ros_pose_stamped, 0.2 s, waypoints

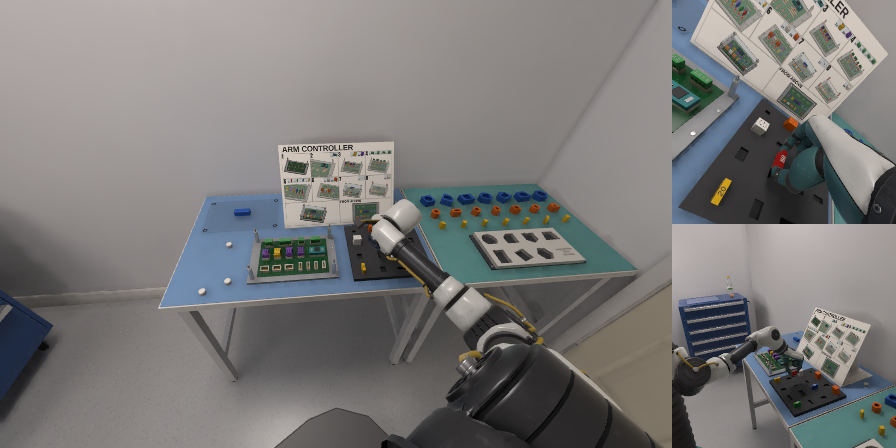R 472 -518 77, 0 0 -100, 87 -50 0, 12, tips 15 28 124, 15 65 126, 7 45 63, -10 42 56, -22 42 51. Base. Head -36 40. Camera 86 -56 687, 59 -45 -68, -59 -81 3
pose: {position: {x: 0.4715, y: -0.5177, z: 0.0773}, orientation: {x: 0.866, y: 0.501, z: 0.001, w: 0.001}}
gripper: {position: 0.0117}
thumb: {thumb_x: 0.0149, thumb_y: 0.0281, thumb_z: 0.1245}
index: {index_x: 0.0148, index_y: 0.0649, index_z: 0.1257}
middle: {middle_x: 0.0067, middle_y: 0.0446, middle_z: 0.0629}
ring: {ring_x: -0.0104, ring_y: 0.0419, ring_z: 0.0560}
little: {little_x: -0.0219, little_y: 0.0420, little_z: 0.0506}
base: {forward: 0.0000, left: 0.0000, turn_left: 0.000}
head: {pan: -0.627, tilt: 0.697}

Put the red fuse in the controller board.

pose: {position: {x: 0.5067, y: -0.4690, z: 0.0773}, orientation: {x: 0.866, y: 0.501, z: 0.000, w: 0.000}}
gripper: {position: 0.0000}
thumb: {thumb_x: 0.0170, thumb_y: 0.0514, thumb_z: 0.1168}
index: {index_x: 0.0192, index_y: 0.0404, index_z: 0.1169}
middle: {middle_x: 0.0067, middle_y: 0.0447, middle_z: 0.0628}
ring: {ring_x: -0.0098, ring_y: 0.0411, ring_z: 0.0571}
little: {little_x: -0.0212, little_y: 0.0411, little_z: 0.0510}
